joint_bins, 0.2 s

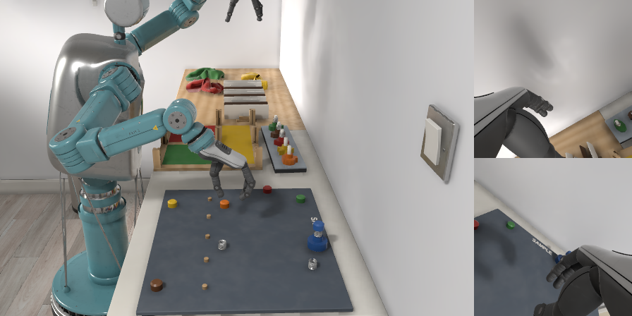R joints 133 122 -96 105 77 -73 4, 337 -646 117, 3 -1 -100, 93 -38 4, 37, tips 15 21 125, 21 73 125, 4 73 125. L joints 128 12 -55 73 66 -115 51, 562 81 413, 0 0 -100, -100 0 0, 96, tips 15 12 123, 21 -106 124, 4 -106 125. Torso joints 183. Base. Camera 103 -1614 652, 23 88 -41, 97 -25 0

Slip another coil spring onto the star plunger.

127 129 129 110 135 133 109 98 128 128 128 128 128 128 128 128 128 128 128 128 128 128 128 128 255 128 128 128 128 128 128 128 128 128 128 128 128 128
